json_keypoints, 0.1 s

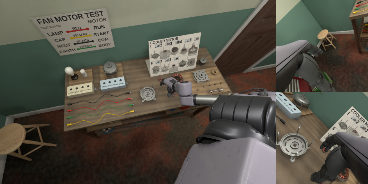R 246 -495 140, 0 0 -100, 84 -54 0, 75, tips 15 2 124, 25 91 126, 5 92 125, -11 40 66, -27 37 60. L 265 414 198, 0 0 -100, -99 -14 0, 96, tips 15 12 123, 26 -105 124, 5 -106 125, -16 -106 122, -40 -102 103. Base. Head -57 65. Camera 193 -51 953, 23 -35 -91, -84 -54 0
{"right": {"points": [245.6, -495.3, 260.2, 206.0, -469.3, 140.2, 285.8, -520.4, 140.2], "thumb": [15.2, 1.5, 124.2], "index": [24.5, 91.1, 125.6], "middle": [5.0, 91.6, 125.3], "ring": [-11.3, 39.8, 66.2], "little": [-27.0, 37.4, 59.6]}, "left": {"points": [265.7, 413.9, 317.5, 207.9, 405.9, 197.7, 322.8, 422.0, 197.3], "thumb": [15.0, 12.0, 123.1], "index": [25.9, -105.5, 124.4], "middle": [5.0, -106.2, 125.3], "ring": [-16.1, -106.3, 121.7], "little": [-39.7, -102.0, 103.2]}, "base": [0.0, 0.0, 0.000], "head": [-0.995, 1.134]}

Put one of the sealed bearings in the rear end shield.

{"right": {"points": [211.1, -524.8, 227.2, 184.3, -497.6, 107.2, 238.5, -551.2, 107.2], "thumb": [15.2, 12.5, 124.2], "index": [23.5, 81.1, 125.6], "middle": [5.0, 80.6, 125.3], "ring": [-11.1, 39.4, 66.7], "little": [-27.2, 37.5, 60.4]}, "left": {"points": [265.7, 414.2, 317.5, 207.9, 406.1, 197.7, 322.8, 422.3, 197.3], "thumb": [15.0, 11.9, 123.1], "index": [25.9, -105.4, 124.4]}, "base": [0.1, 0.1, 0.000]}
